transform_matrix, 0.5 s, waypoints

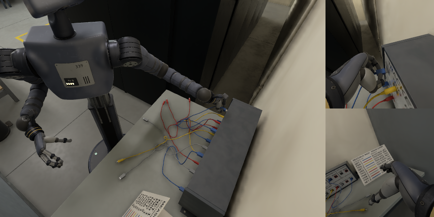R 314 -116 242, 22 86 -46, 97 -14 20, 96, tips 15 -12 123, 21 106 124, 4 106 125, -13 107 122, -28 104 102. L 182 729 171, 33 39 -86, 72 -69 -3, 5, tips 17 -33 107, 18 -60 109, 7 -45 63, -10 -43 56, -22 -42 51. Base. Camera 749 209 979, -62 16 -77, 22 98 3
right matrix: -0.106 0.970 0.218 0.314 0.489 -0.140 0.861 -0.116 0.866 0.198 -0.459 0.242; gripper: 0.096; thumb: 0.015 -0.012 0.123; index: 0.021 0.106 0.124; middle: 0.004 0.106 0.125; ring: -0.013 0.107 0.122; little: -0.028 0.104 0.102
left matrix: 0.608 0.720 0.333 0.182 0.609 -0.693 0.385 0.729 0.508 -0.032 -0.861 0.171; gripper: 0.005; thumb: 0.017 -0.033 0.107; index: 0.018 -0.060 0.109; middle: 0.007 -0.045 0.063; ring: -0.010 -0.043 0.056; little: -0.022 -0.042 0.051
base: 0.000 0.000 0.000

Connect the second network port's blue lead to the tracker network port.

right matrix: -0.106 0.970 0.217 0.315 0.489 -0.140 0.861 -0.116 0.866 0.197 -0.460 0.242
left matrix: 0.609 0.718 0.336 0.190 0.607 -0.695 0.385 0.730 0.510 -0.031 -0.859 0.171; gripper: 0.000; thumb: 0.019 -0.056 0.091; index: 0.023 -0.036 0.091; middle: 0.007 -0.044 0.063; ring: -0.010 -0.044 0.055; little: -0.021 -0.041 0.051
base: 0.000 0.000 -0.001
